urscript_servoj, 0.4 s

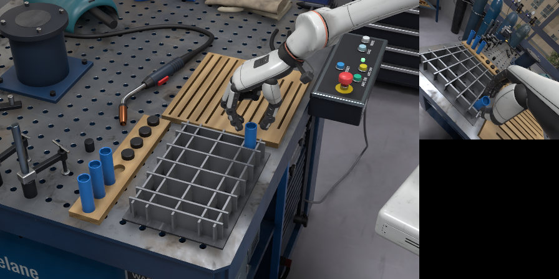R joints -13 -1 126 22 25 -47, 543 176 127, 0 0 -100, 86 51 0, 39, tips 21 37 177, 34 97 178, 8 97 177, -14 58 91, -31 56 83. Torso joints 542. Base. Camera -189 1246 1129, 49 -60 -63, -78 -63 0
servoj([-0.2322, -0.0256, 2.2052, 0.3831, 0.4410, -0.8204])
rq_move(182)
set_thumb([0.021, 0.037, 0.177])
set_index([0.034, 0.097, 0.178])
set_middle([0.008, 0.097, 0.177])
set_ring([-0.014, 0.058, 0.091])
set_little([-0.031, 0.056, 0.083])
set_torso([0.542])
set_base([0.000, 0.000, 0.0000])

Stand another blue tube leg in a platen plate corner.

servoj([-0.3313, 0.0247, 2.0023, 0.1054, 0.5759, -0.5341])
rq_move(177)
set_thumb([0.022, 0.035, 0.177])
set_middle([0.009, 0.098, 0.178])
set_ring([-0.014, 0.057, 0.094])
set_little([-0.030, 0.055, 0.084])
set_base([0.000, 0.000, -0.0001])
